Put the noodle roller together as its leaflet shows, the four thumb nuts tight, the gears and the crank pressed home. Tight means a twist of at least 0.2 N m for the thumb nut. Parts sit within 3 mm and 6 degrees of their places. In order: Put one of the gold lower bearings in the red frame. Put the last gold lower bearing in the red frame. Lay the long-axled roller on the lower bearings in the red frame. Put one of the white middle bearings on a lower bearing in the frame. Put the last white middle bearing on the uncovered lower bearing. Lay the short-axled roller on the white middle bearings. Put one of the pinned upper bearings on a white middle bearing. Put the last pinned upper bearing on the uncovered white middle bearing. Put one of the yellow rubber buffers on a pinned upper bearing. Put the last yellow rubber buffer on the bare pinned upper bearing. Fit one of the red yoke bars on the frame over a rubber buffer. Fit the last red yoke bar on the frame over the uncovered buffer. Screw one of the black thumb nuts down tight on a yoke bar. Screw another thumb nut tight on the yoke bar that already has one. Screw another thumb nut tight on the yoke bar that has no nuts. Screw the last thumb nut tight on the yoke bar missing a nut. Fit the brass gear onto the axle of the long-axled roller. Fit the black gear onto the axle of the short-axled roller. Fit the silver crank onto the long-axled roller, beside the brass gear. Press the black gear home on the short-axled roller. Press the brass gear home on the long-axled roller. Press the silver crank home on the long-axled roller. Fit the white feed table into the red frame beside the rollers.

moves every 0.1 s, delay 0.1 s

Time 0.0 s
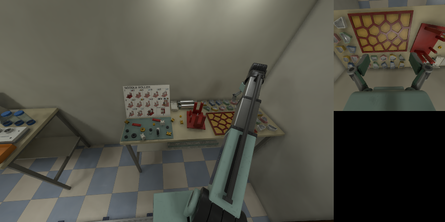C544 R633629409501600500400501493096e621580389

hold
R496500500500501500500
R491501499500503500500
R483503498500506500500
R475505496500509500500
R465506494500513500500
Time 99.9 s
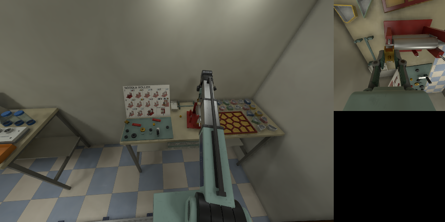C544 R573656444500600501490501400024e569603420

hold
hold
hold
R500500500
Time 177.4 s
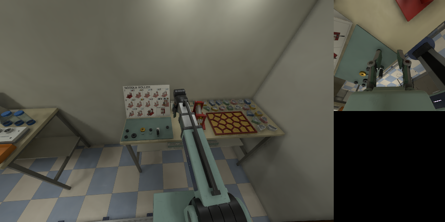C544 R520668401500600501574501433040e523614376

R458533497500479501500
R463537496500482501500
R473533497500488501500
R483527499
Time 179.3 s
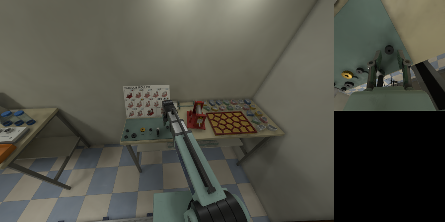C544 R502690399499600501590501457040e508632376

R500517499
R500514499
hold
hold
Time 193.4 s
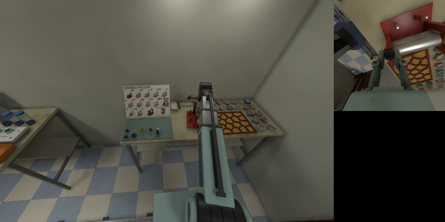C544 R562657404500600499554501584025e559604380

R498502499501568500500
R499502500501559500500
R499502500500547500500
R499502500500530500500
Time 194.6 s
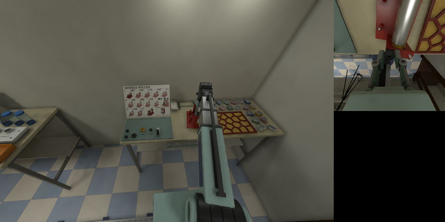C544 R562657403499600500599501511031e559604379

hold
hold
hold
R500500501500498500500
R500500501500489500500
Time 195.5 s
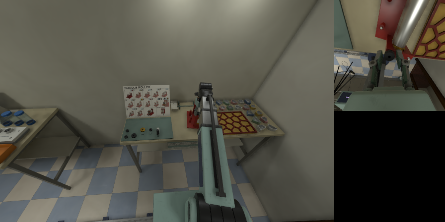C544 R562657404499600499593501537035e558604379

R500499500500430500500
R500499500500428500500
R500500500500428500500
R500500500500428500500
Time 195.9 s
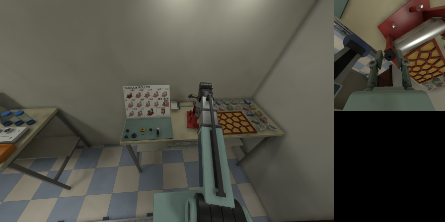C544 R562657404500600499544501590035e558604379

R500500500500428500500
R500500500500428500500
R500500500500428500500
R500500500500428500500
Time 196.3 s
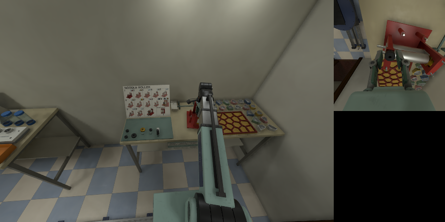C544 R562657404500600499478501597035e558604379

R500500500500428500500
R500499500500427500500
R500499500500427500500
R500499500500427500500
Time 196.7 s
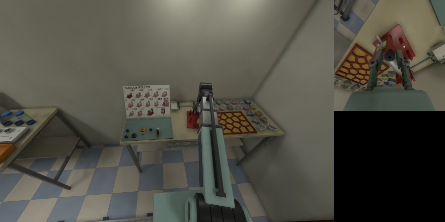C544 R561657404501600500411501546035e559604379

R500499500500428500500
R500499500500428499500
R500499500500428499500
R500500500500428499500
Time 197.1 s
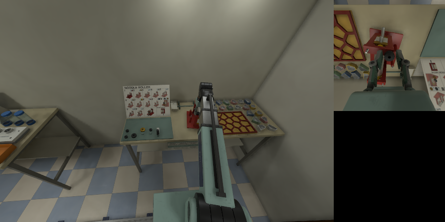C544 R561656404501600501402501479035e559604379

R500500501500428500500
R500500501500428500500
R500500501500428500500
R500500500500428500500
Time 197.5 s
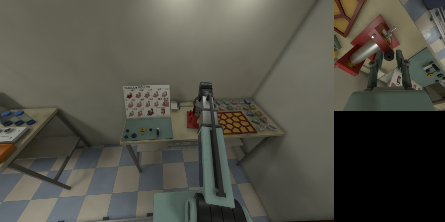C544 R562656403501600501444501417035e559604379

R500500500500428500500
R500499500500428500500
R500499500500428500500
R500499500500427499500
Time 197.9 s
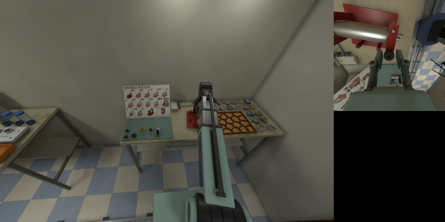C544 R562656403499600501528501404035e559604379

R500500500500429499500
R500500500500438500500
R500500500500451500500
R500500500500469500500
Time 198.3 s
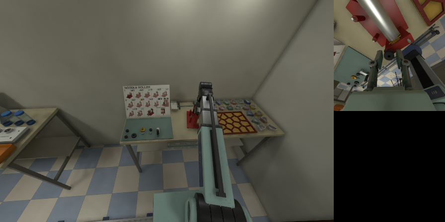C544 R562656404499600501581501441035e558604379

R500500500500483500500
hold
R500500500500498500479
hold
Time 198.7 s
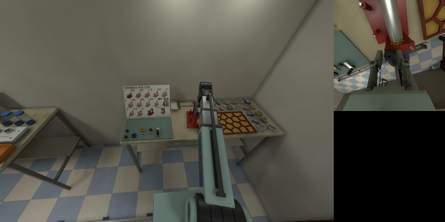C544 R562656404499600501594501465035e558604379

hold
hold
hold
hold
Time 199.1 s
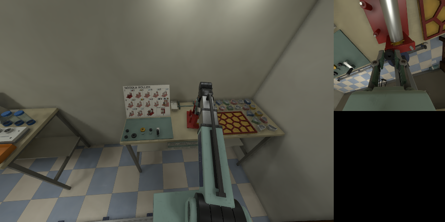C544 R562656404499600501594501465026e559604379

R501500500500502500500
R501500500500511500500
R501500500500523500500
R501500500500541500500
R500500500500556500500
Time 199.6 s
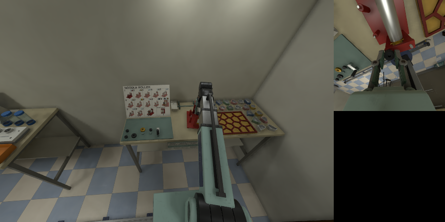C544 R562656404499600501586501448026e559604379

R500500500500566500500
R500500500500571500500
R501500500500572500500
R501500500500572500500
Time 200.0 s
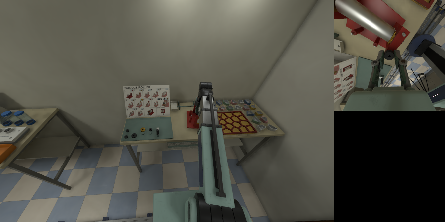C544 R562656404500600501539501408026e558604380

R501500499500572500500
R501500500500573500500
R501500500500573500500
R501500499500573500500
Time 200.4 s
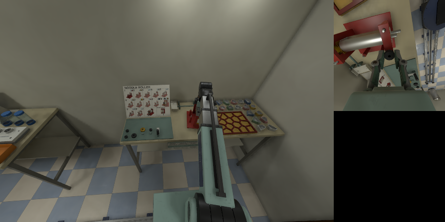C544 R562656404500600501464501407026e559604380

R500500499500573500500
R500500499500572500500
R500500499500572500500
R500500499500572500500
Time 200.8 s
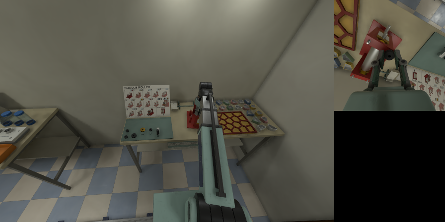C544 R561656404501600501409501459026e559604380

R500500499500573500500
R500500499500573500500
R500500499500573500500
R500500499500572500500
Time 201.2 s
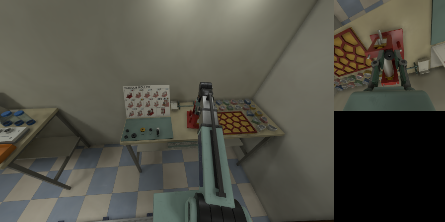C544 R561656404501600500406501535026e559604379

R500500499500572500500
R500500499500572500500
R500500499500573500500
R500500499500573500500
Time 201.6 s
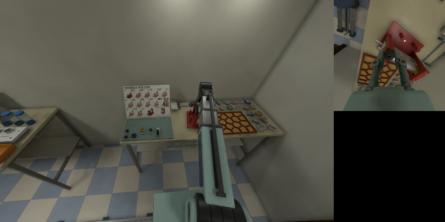C544 R562656404501600499457501590026e558604379

R500500500500573500500
R500500500500572500500
R499500500500572500500
R499500500500572500500
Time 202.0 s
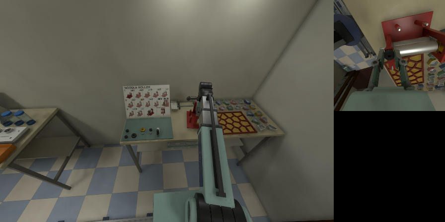C544 R562656404500600499542501591026e558604379

R499501500500573500500
R499501500500571500500
R500501500500562500500
R500500500500549500500
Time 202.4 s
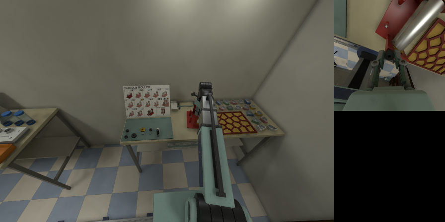C544 R562656404499600499590501544026e558604380

R500500500500532500500
hold
hold
hold
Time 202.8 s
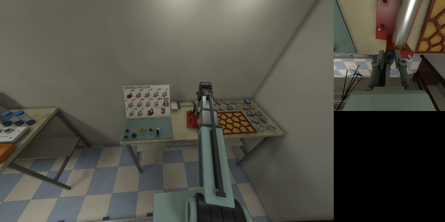C544 R562656404499600500599501511026e558604380

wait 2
R500500500501500500514
R500500500501500500509
hold
R500500500500500500500
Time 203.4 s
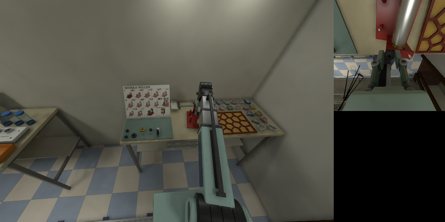C544 R562656404499600500600501510032e558604379

R500500500500494500500
R500500500500484500500
R500500500500468500500
R500501500500452500500
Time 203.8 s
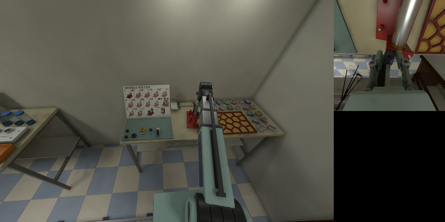C544 R562656404499600500599501515035e558604379

R500501500500439500500
R500501500500432500500
R500500500500429500500
R500500500500428500500
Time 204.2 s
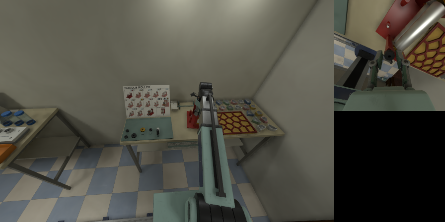C544 R562657404499600500575501566035e559604379

R500500500500427499500
R500500500500427499500
R500500500500427500500
R500500500500428500500
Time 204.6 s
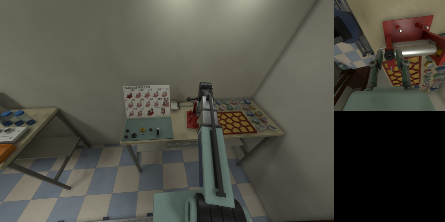C544 R562657404500600499498501600035e558604379

R500500500500428500500
R500500500500428500500
R500499500500428500500
R500499500500427500500
